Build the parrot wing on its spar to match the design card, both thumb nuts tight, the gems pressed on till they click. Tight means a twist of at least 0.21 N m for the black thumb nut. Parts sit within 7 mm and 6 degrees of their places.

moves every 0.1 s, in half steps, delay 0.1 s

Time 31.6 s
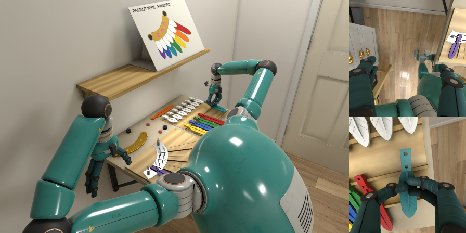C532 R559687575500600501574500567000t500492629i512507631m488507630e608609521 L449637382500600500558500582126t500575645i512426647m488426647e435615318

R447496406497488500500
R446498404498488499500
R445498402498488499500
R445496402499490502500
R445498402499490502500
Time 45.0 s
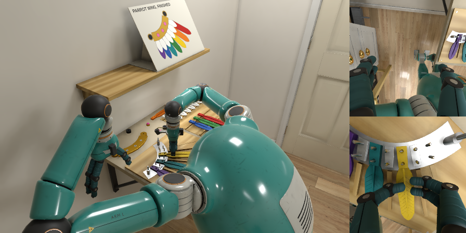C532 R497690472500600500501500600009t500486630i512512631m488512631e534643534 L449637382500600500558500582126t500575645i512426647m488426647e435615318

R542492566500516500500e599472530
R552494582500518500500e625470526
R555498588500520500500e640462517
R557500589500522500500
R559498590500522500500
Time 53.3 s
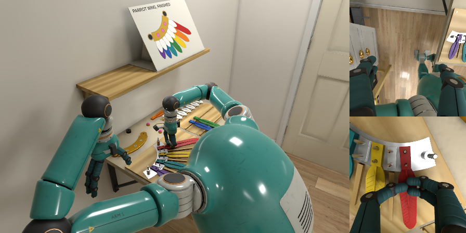C532 R493692486500600500467500594000t500491630i512506631m488506630e545644538 L449637382500600500558500582126t500575645i512426647m488426647e435615318

hold
Rt500504498i500497499m500497499
R500500500t500500501i500499500m500499500
Rt500498500i500502500m500502500
Rt500497500i500503500m500503500
R500498500t500495500i500506500m500506500
R503492502500502500500t500496500i500506500
R511488512500508500500m500504500
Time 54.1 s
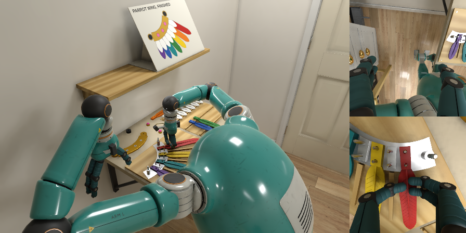C532 R493692486500600500467500594005t500488630i512510631m488510631e545644538 L449637382500600500558500582126t500575645i512426647m488426647e435615318

R520486523500516500500
R535490543500526500500
R551492561500536500500
R562494573500544500500
R567496579498550499500
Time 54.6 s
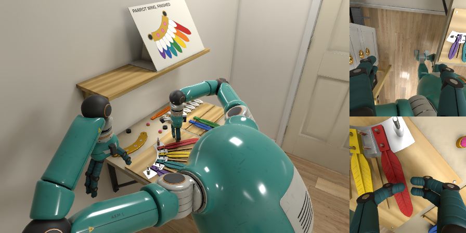C532 R502689496499600500489500599010t500486630i512513631m488513631e559639540 L449637382500600500558500582126t500575645i512426647m488426647e435615318

R569498580498550499500
R569498580500550500500
R568498582500550500500
R568498582500550500500
R563498575500546500500
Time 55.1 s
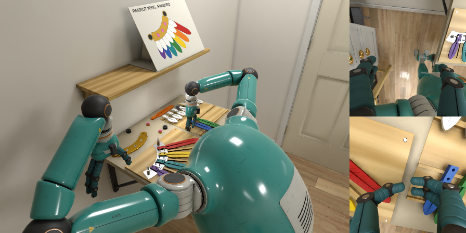C532 R521688518500600500536500593010t500486630i512513631m488513631e592623534 L449637382500600500558500582126t500575645i512426647m488426647e435615318

R554498564500540500500e553450456
R539498547500528500500
R523500532502518501500
R512502514501508498500
R505500504
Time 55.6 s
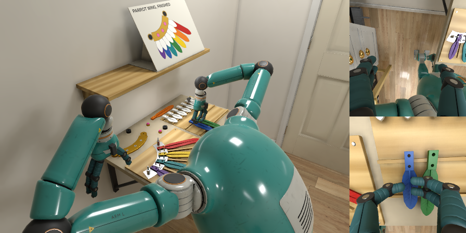C532 R532688531499600500560500580010t500486630i512513631m488513631e605610524 L449637382500600500558500582126t500575645i512426647m488426647e435615318

hold
hold
R502506501
R503512500
R504520501
R504524501
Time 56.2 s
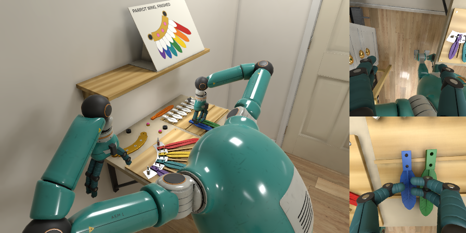C532 R533689531500600500560500580010t500486630i512513631m488513631e605610524 L449637382500600500558500582126t500575645i512426647m488426647e435615318

R502520501
R500512500
R500506500
hold
hold
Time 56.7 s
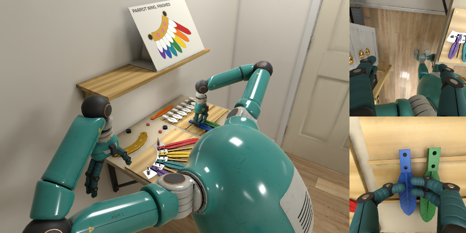C532 R534693531500600500560500580010t500486630i512513631m488513630e604611525 L449637382500600500558500582126t500575645i512426647m488426647e435615318

R500498500t500506500i500495500m500495500
R500494500
Ri500495500
Rt500504500i500495500m500495500
Rt500504500i500495500m500495500
Rt500501498i500498498m500498499
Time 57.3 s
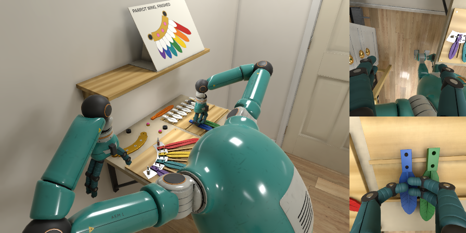C532 R534692531500600500560500580000t500492630i512507631m488507631e604611524 L449637382500600500558500582126t500575645i512426647m488426647e435615318

Rt500504496i500496497m500497497
R500500500t500506494i500495496m500495496
R500496500
R500492500
R500484500
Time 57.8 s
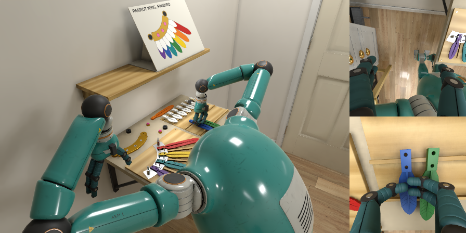C532 R534692531500600500560500580000t500492629i512507630m488507630e604610524 L449637382500600500558500582126t500575645i512426647m488426647e435615318

R501478498
R500478500
R498484499
R500492500
hold
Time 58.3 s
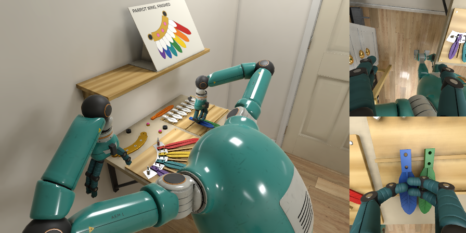C532 R533687531500600500560500580000t500492629i512507630m488507630e605609523 L449637382500600500558500582126t500575645i512426647m488426647e435615318

R500500500
hold
R498500499
R493500489
R484498475
R472498452500498500500
R461498430500496500500
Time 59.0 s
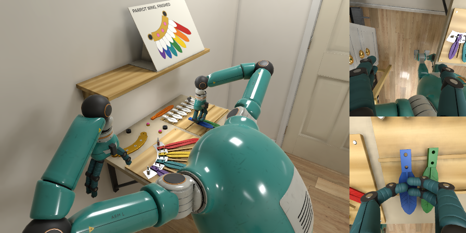C532 R532687529500600500560500580000t500492629i512507630m488507630e604610524 L449637382500600500558500582126t500575645i512426647m488426647e435615318

R450498415498494499500
R447496406498494499500
R445496402e404572554
R449496400498496499500
R452496400498494499500
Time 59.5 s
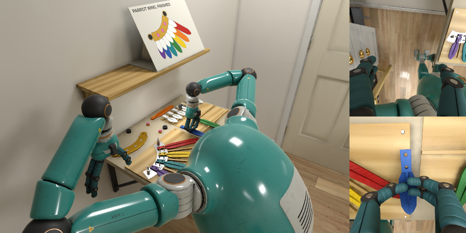C532 R519686506500600501557500582000t500492629i512507630m488507630e587625536 L449637382500600500558500582126t500575645i512426647m488426647e435615318

R452496400498494499500
R452496400498496499500
R453496399498496499500e350530483
R453498399498494499500e356520469
R453498399500494500500e360512455
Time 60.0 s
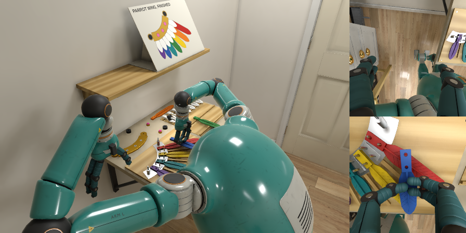C532 R505685480500600500553499585000t500492629i512507630m488507630e548639539 L449637382500600500558500582126t500575645i512426647m488426647e435615318

R453500399499496502500
R453500401499496502500e384490433
R459500411498494499500e406472435
R464500423e425480440
R474502446499498502500e451496459
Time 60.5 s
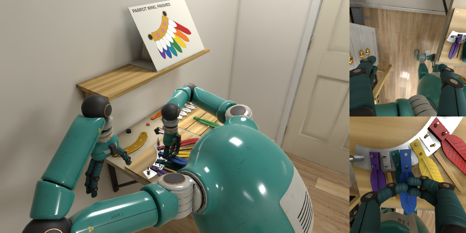C532 R494685456500600501549499587000t500492629i512507630m488507630e515638523 L449637382500600500558500582126t500575645i512426647m488426647e435615318

R485502468499498502500e471502472
R494500485e489498488
hold
hold
hold
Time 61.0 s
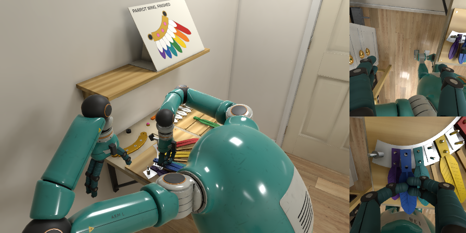C532 R489685445500600500547500588000t500492629i512507631m488507630e507637516 L449637382500600500558500582126t500575645i512426647m488426647e435615318

R500500503
R499502504
R499504504
R499508502
R499512502
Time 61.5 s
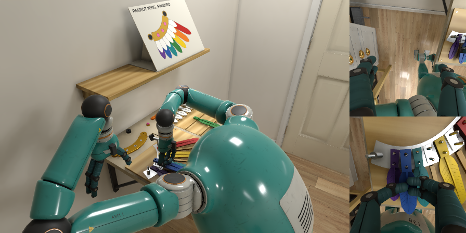C532 R489686446500600500547500588000t500492629i512507631m488507630e508637517 L449637382500600500558500582126t500575645i512426647m488426647e435615318

R500516500
R500518500
R500520500
R499516502
R499510502
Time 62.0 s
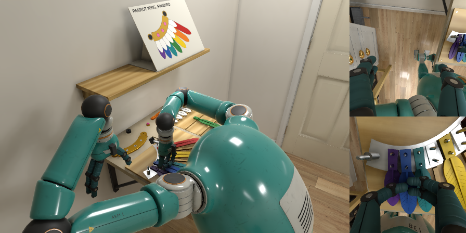C532 R489690446500600500547500588000t500492629i512507630m488507630e508640517 L449637382500600500558500582126t500575645i512426647m488426647e435615318

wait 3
Rt500503498i500497499m500497498
Rt500499500i500499500m500499500
Rt500498500i500502500m500502500
R500498500t500497500i500503500m500503500
R500494500t500495500i500506500m500506500
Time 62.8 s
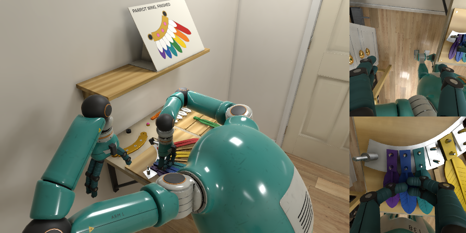C532 R489691446500600500547500588000t500491629i512507630m488507630e508641517 L449637382500600500558500582126t500575645i512426647m488426647e435615318

R502490501
R505486507
R509480517
R519480538500502500500
R528486561500504500500
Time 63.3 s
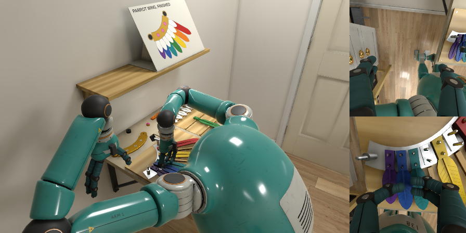C532 R489688448500600500547500588009t500486629i512512630m488513630e510639519 L449637382500600500558500582126t500575645i512426647m488426647e435615318

R538494581500504500500
R545498595500504500500
R548502600500504500500
R548502600500504500500e637482550
R548502600501504498500
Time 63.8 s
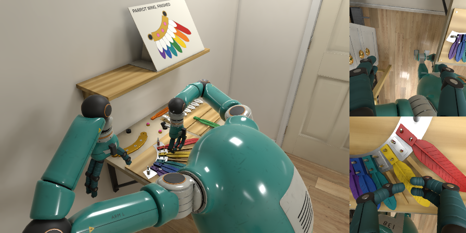C532 R501686472499600500551501586010t500486629i512513630m488513630e535638535 L449637382500600500558500582126t500575645i512426647m488426647e435615318

R550502598501506498500
R552502598502506501500
R555502598502504501500
R555502598502504501500
R552502598502506501500
